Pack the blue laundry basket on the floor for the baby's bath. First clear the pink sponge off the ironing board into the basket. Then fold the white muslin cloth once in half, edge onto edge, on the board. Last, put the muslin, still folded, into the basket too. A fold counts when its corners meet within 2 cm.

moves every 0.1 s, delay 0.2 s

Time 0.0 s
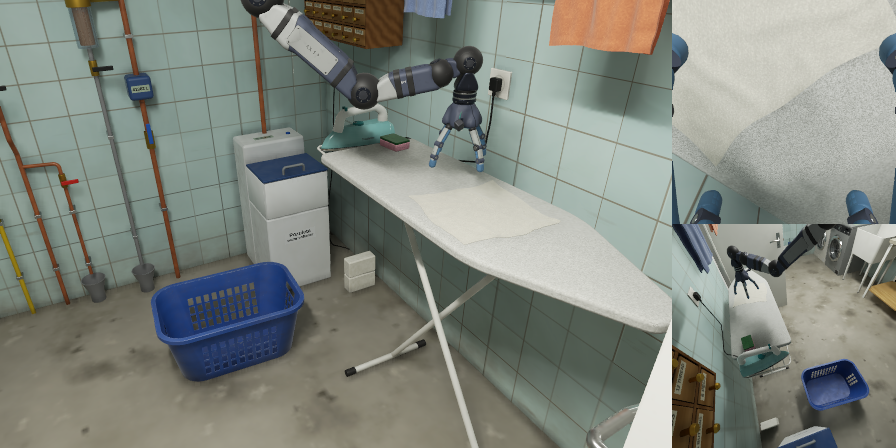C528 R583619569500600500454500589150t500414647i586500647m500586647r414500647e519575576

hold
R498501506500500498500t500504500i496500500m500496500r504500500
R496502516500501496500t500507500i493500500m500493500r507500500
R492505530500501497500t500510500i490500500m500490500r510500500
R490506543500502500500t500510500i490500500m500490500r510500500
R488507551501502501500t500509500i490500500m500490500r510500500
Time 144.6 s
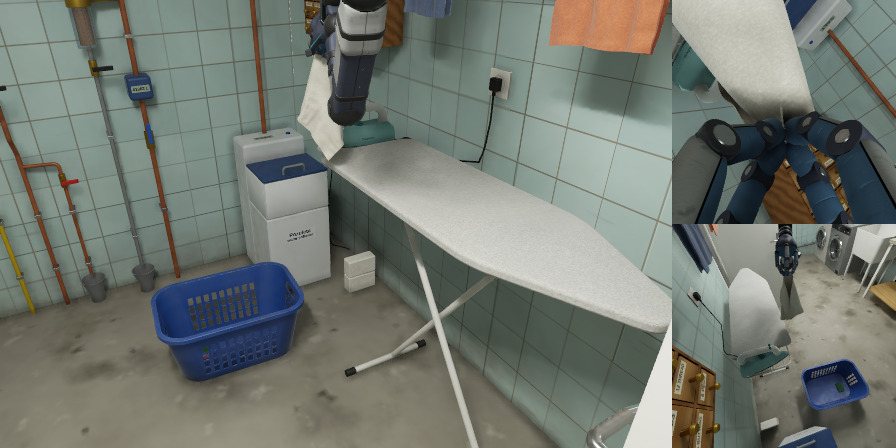C528 R493556624486562577481422560005t500490647i510500647m500511647r491501646e507578549

hold
hold
hold
R518500506500504500500
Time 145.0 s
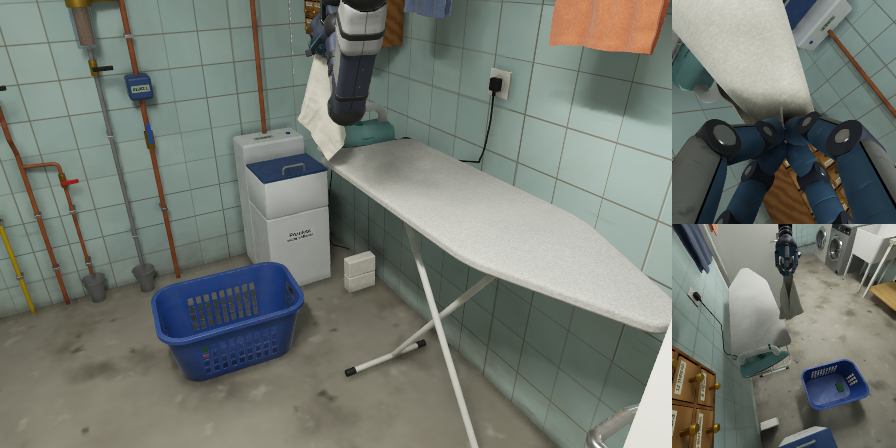C528 R493556624486562577481422560005t500490647i510500647m500511647r491501646e507578549

R536500512499509500500
R544500515499511501500
R542500515499510501500
R543500515498510500500
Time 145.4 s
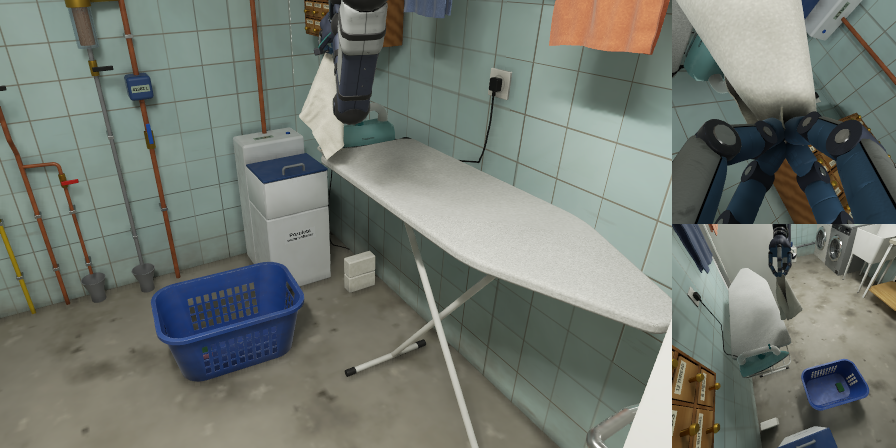C528 R503556628492563577486423562005t500490647i510500647m500511647r492501646e510577550

R543499515498511500500
R544500514499511501500
R543500513499510501500
R542500512499510501500
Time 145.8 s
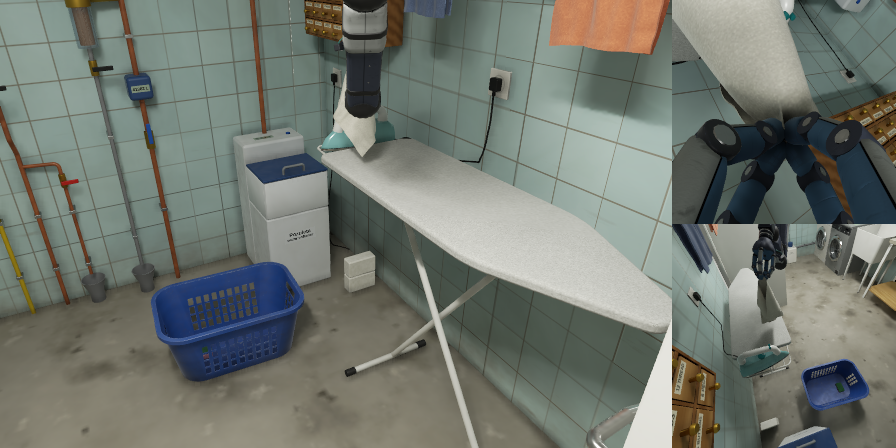C528 R521556634503565576496424565005t500490647i510500647m500511647r492501646e517574554

R539499511499510501500
R534500509499508501500
R529500507500506500500r513500492
R527500506500506500500
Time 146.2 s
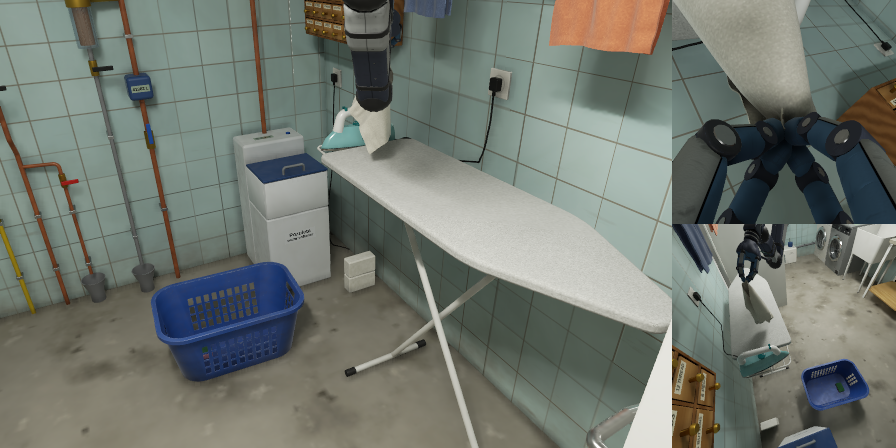C528 R539556639512567574507425566004t500490647i510500647m499511647r497500644e524571557

R526501506500507501500
R526500506500506501500
R527500506499506501500
R527500506499506501500
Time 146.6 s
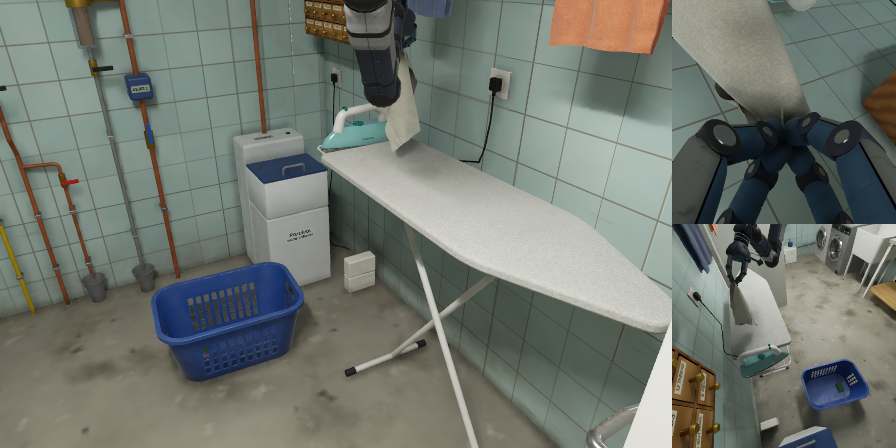C528 R552556642519567572515426565004t500490647i510500647m499511647r497500644e531569559

R527500505500506501500
R526501505500506502500
R526501505500506502500
R527500505500506501500
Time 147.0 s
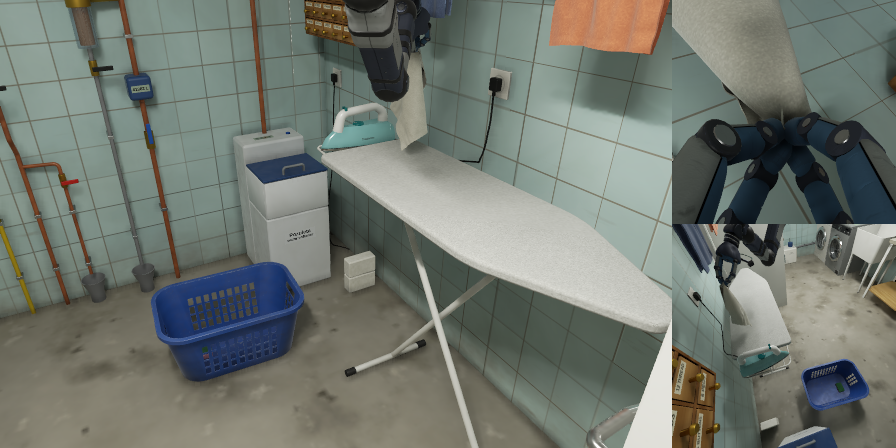C528 R564557644523568569522427565004t500490647i510500647m499511647r497500644e536566561

R527500504500506501500
R527500505500506501500
R527500505500506502500
R527500505500506502500
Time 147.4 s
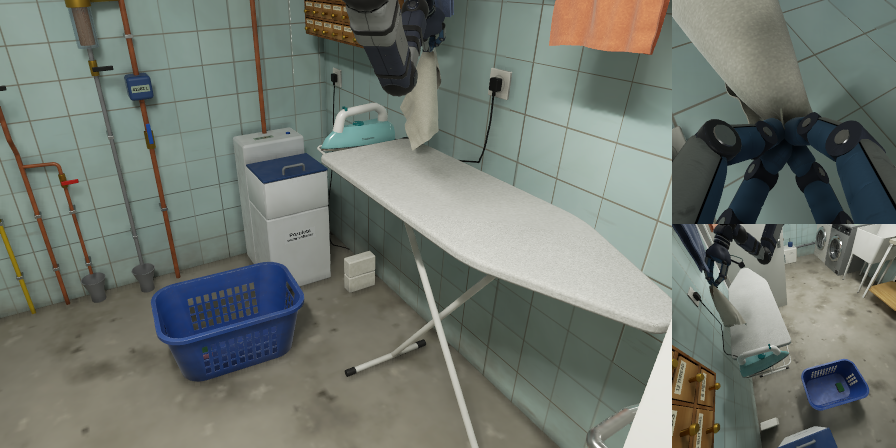C528 R574557646527569567528427563004t500490647i510500647m499511647r497500644e539563562

R525500504500505501500
R516500502500503501500
hold
R500500500
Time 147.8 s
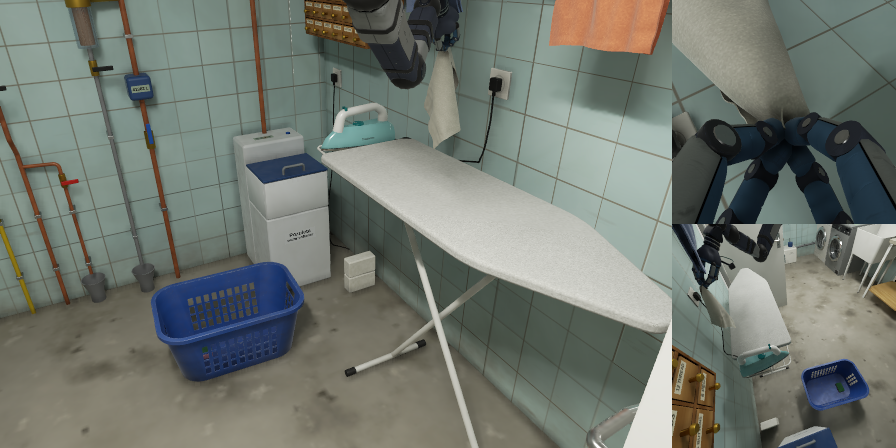C528 R586557648531570565535429560004t500490647i510500647m499511647r497500644e545559563

hold
hold
hold
hold
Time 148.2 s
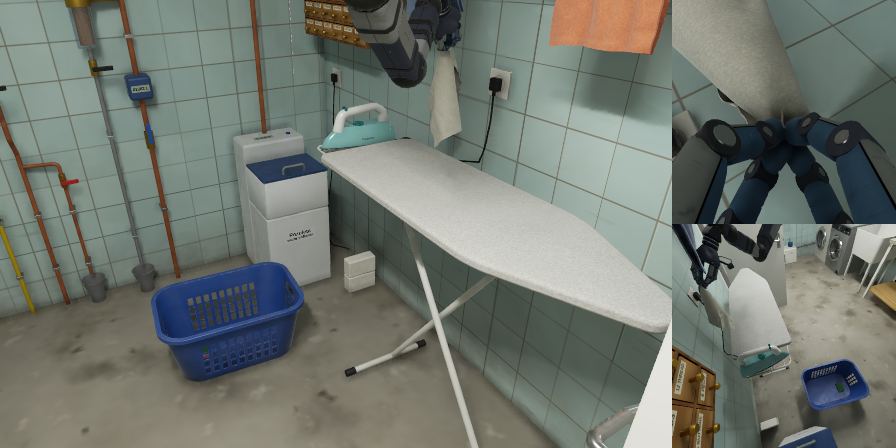C528 R586557648531570565535428560004t500490647i510500647m499511647r497500644e545559563

hold
hold
hold
hold
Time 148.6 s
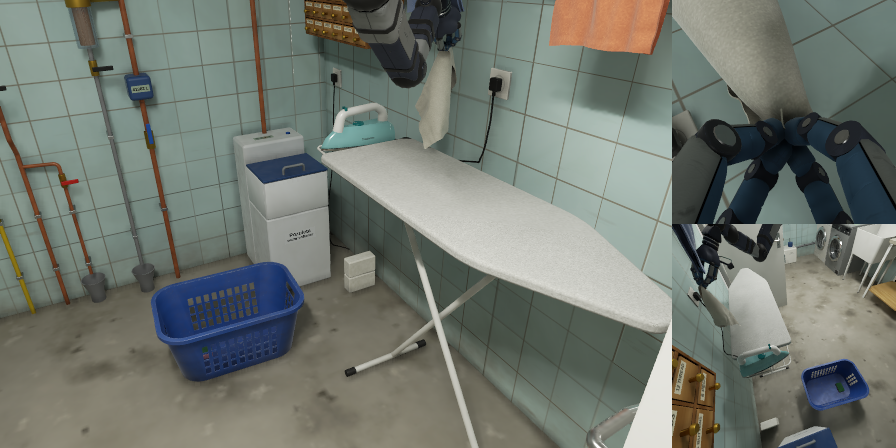C528 R586557648531570565535428560004t500490647i510500647m499511647r497500644e545559563

hold
hold
hold
hold
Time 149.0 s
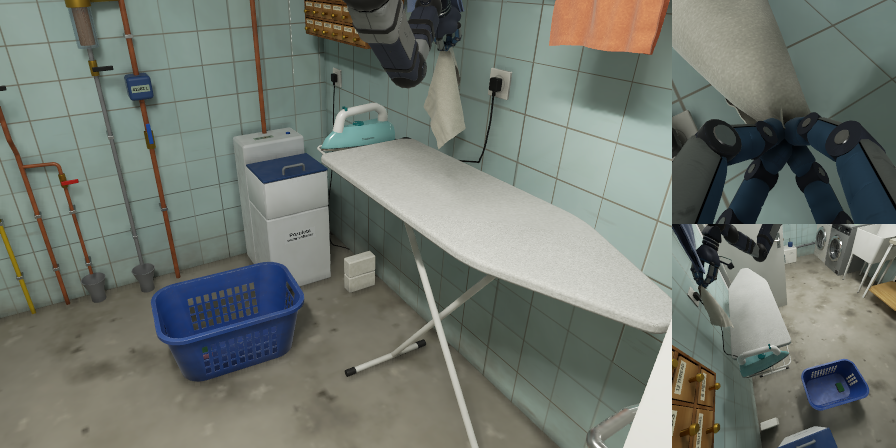C528 R586557648531570565535428560004t500490647i510500647m499511647r497500644e545559563

hold
hold
hold
hold
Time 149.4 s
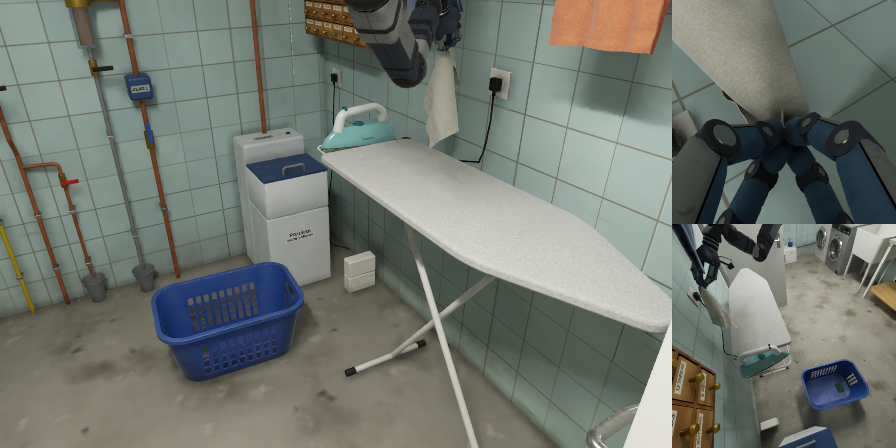C528 R586557648531570565535428560004t500490647i510500647m499511647r497500644e545559563

hold
hold
hold
hold
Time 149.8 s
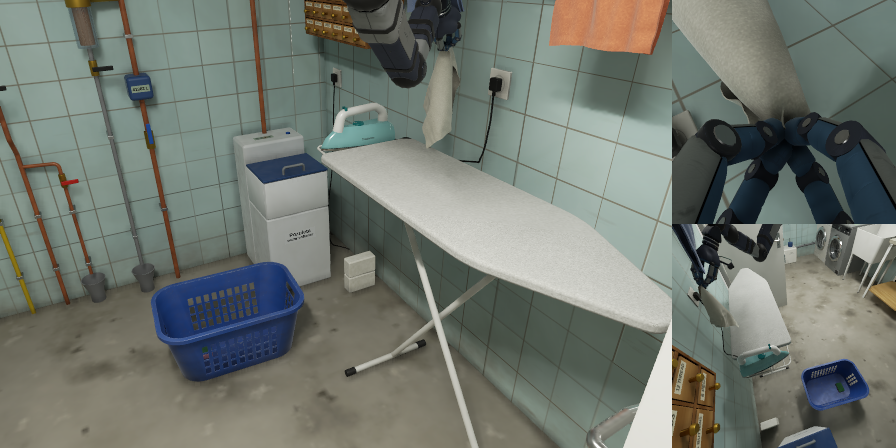C528 R586557648531570565535428560004t500490647i510500647m499511647r497500644e545559563

hold
hold
hold
hold
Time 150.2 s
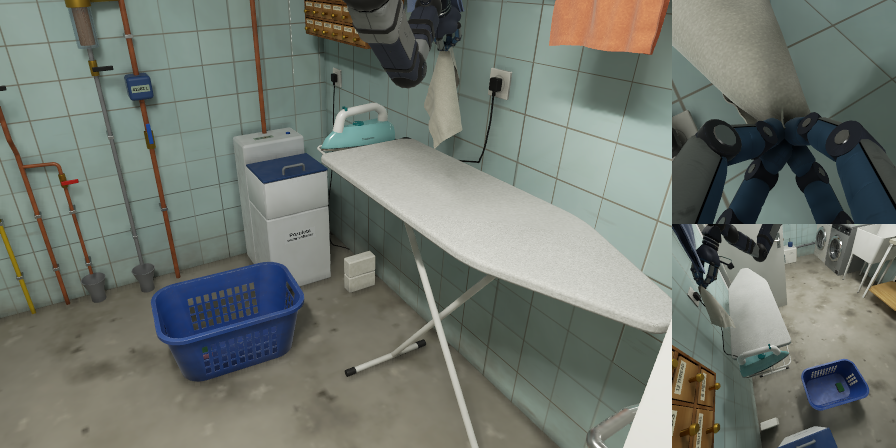C528 R586557648531570565535428560004t500490647i510500647m499511647r497500644e545559563

hold
hold
hold
hold
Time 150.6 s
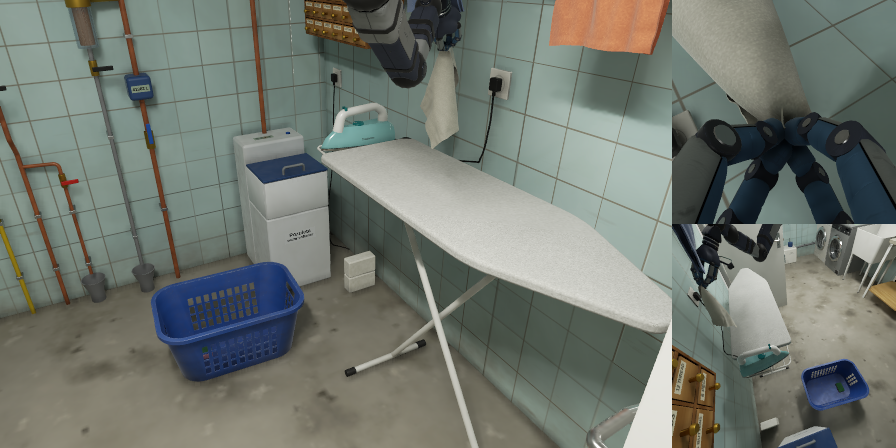C528 R586557648531570565535428560004t500490647i510500647m499511647r497500644e545559563

hold
hold
hold
hold
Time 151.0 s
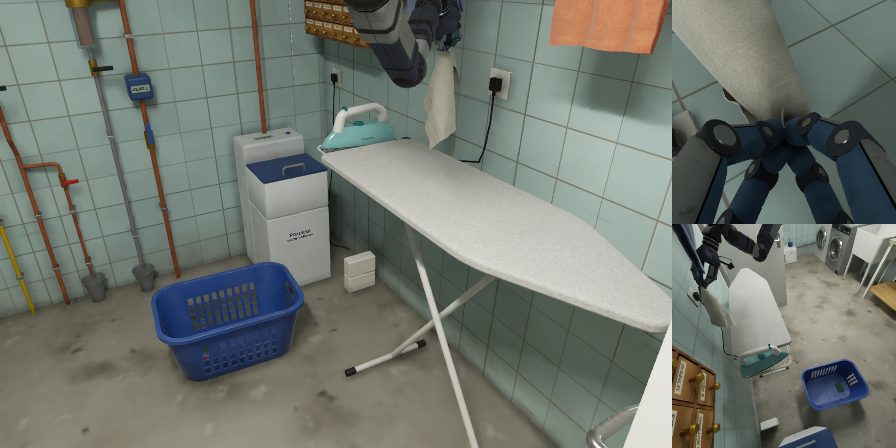C528 R586557648531570565535428560004t500490647i510500647m499511647r497500644e545559563

hold
hold
hold
hold
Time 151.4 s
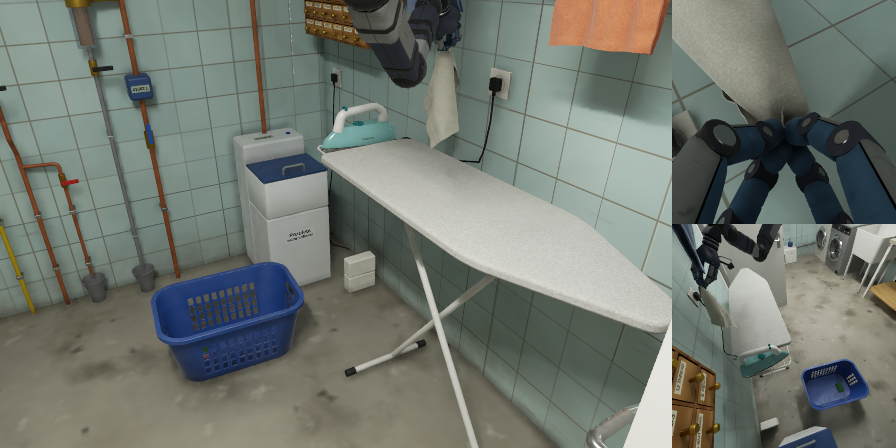C528 R586557648531570565535428560004t500490647i510500647m499511647r497500644e545559563

hold
hold
hold
hold
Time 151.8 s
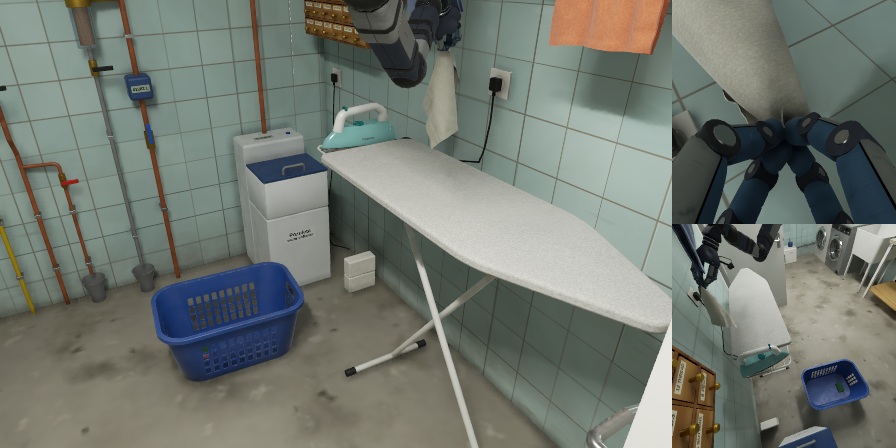C528 R586557648531570565535428560004t500490647i510500647m499511647r497500644e545559563

hold
hold
hold
hold
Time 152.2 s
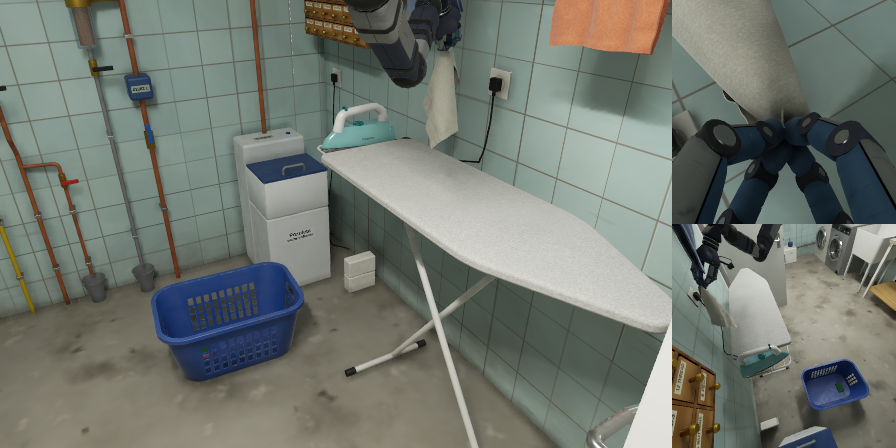C528 R586557648531570565535428560004t500490647i510500647m499511647r497500644e545559563

R499501499500500499500
R497503490498497496500
R494506479496493493500
R492509474496492493500
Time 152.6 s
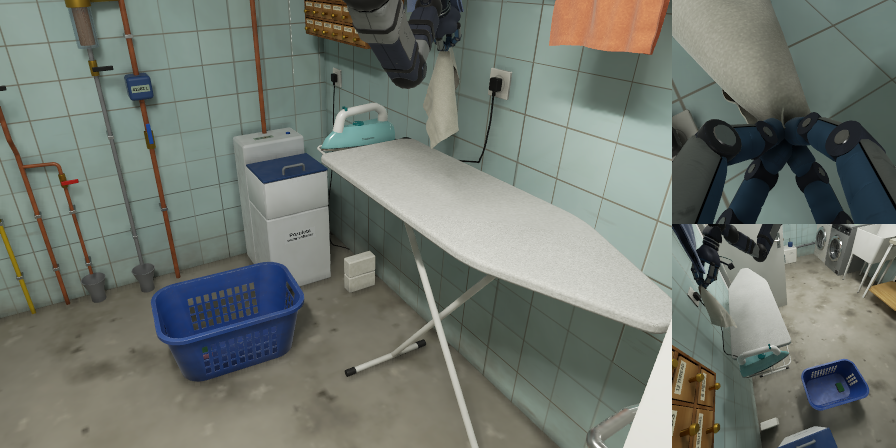C528 R585557646531570565532428562004t500490647i510500647m499511647r497500644e545560562

R491511473497494494500
R491512472497496496500
R491513471497497497500
R491514471498498498500
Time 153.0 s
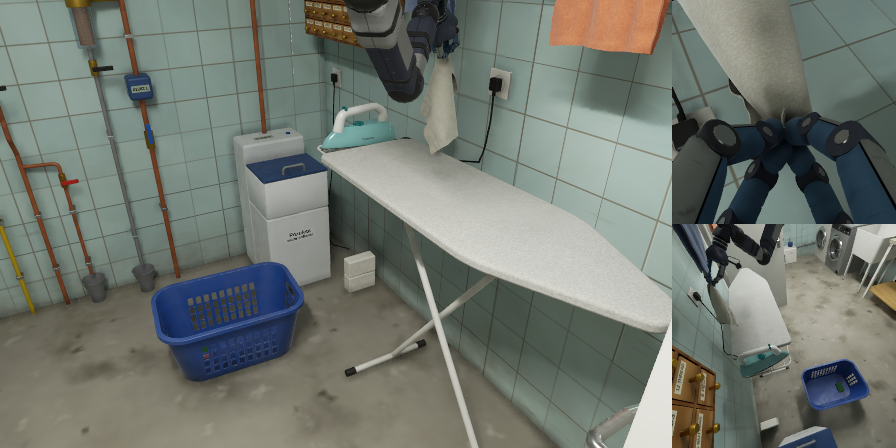C528 R581562635532570564520429568004t500490647i510500647m499511647r497500644e542568555

R491516471498499499500
R491518472497499499500
R491519472496499499500
R491520471495498499500
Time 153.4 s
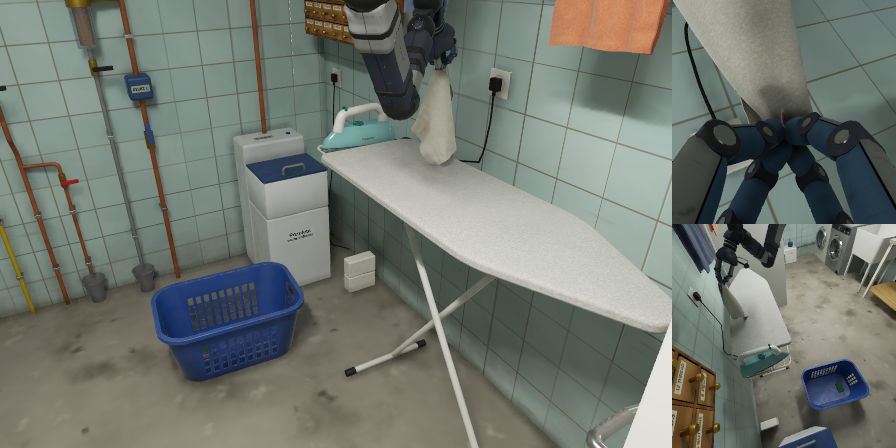C528 R578567624532571563517430570004t500490647i510500647m499511647r497500644e539574548

R491521471494498500500
R491522472494499500500
R491522473494499500500
R491522473494498501500
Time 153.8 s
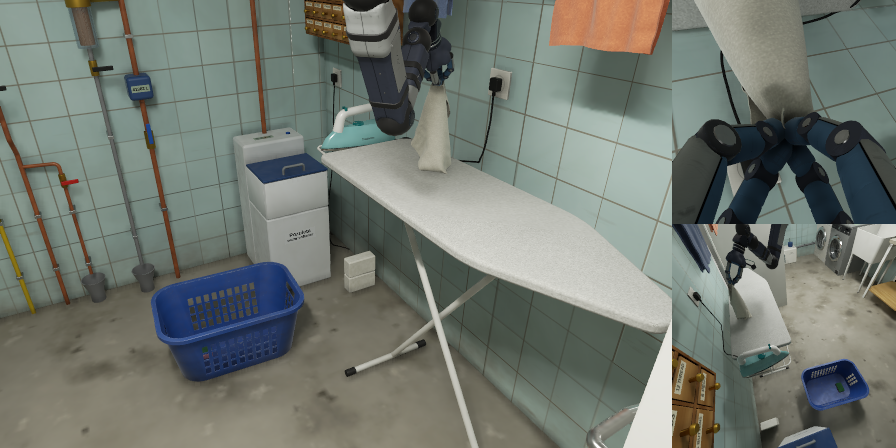C528 R574576611531575558514436575004t500490647i510500647m499511647r497500644e535581539

R492522473494498501500
R492524474494498500500
R492525474494498500500
R492525475493498501500
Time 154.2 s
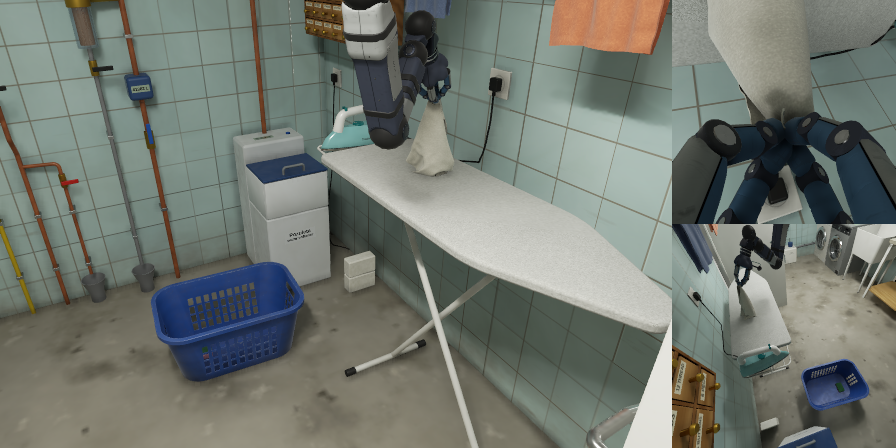C528 R570587598529580552512443581004t500490647i510500647m499511647r497500644e530587527

R492525476492498502500
R493526477492498502500
R493527477492497502500
R493528478491496502500
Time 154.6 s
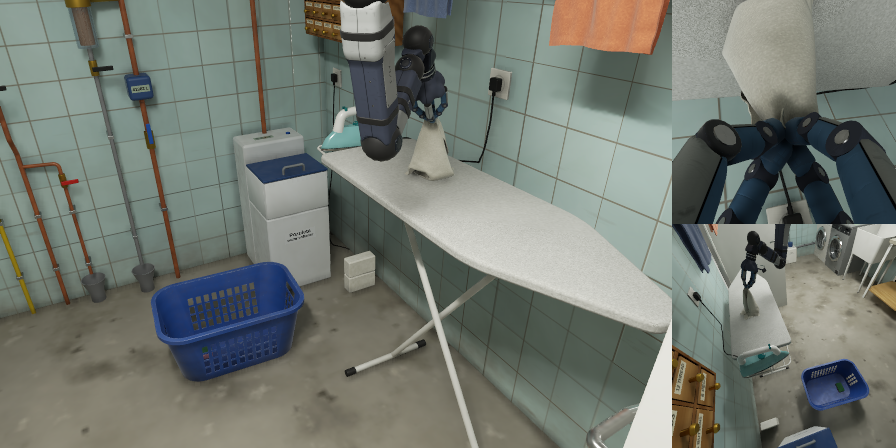C528 R566598587526586544510452587004t500490647i510500647m499511647r497500644e525590518

R493529479490496502500
R494530480490497503500
R494530481490497503500
R494529481490496504500
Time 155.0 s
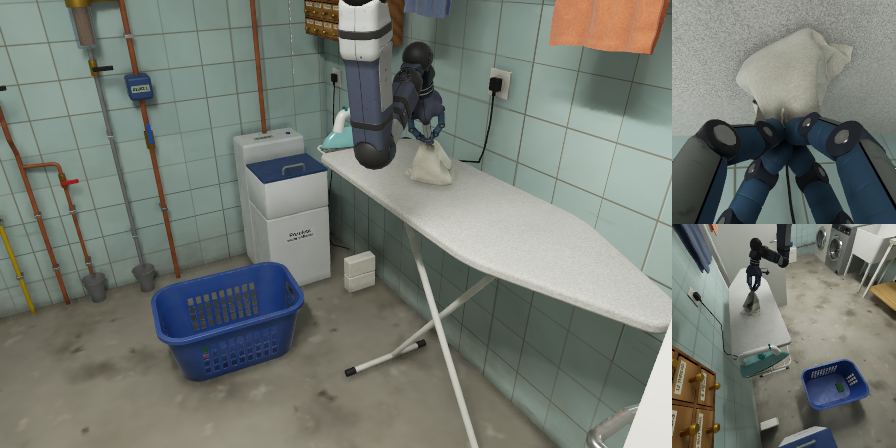C528 R563611578521592533507465593004t500490647i510500647m499511647r497500644e521592511

R494529480490496504500
R494529480490496505500
R494530481490496505500
R495527482490496505500
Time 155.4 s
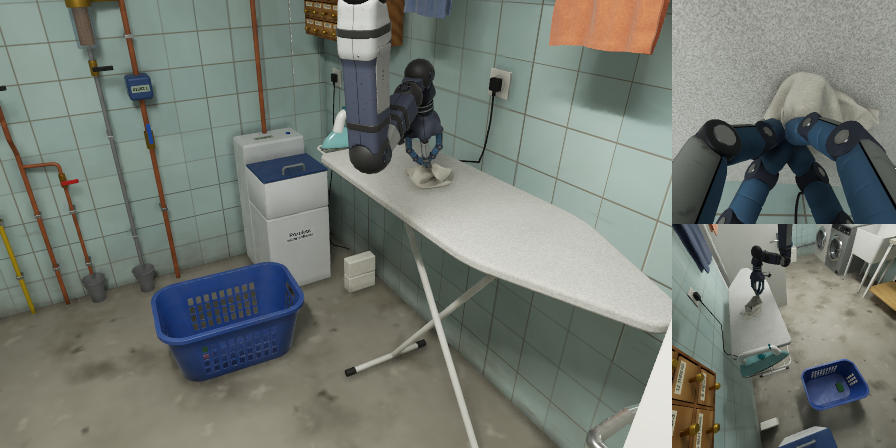C528 R560624569513597520503479598004t500491647i510500647m499511647r497500644e519592506

R495524482491497505500
R495518484493498504500
R495514486494498503500
R496511487494498503500
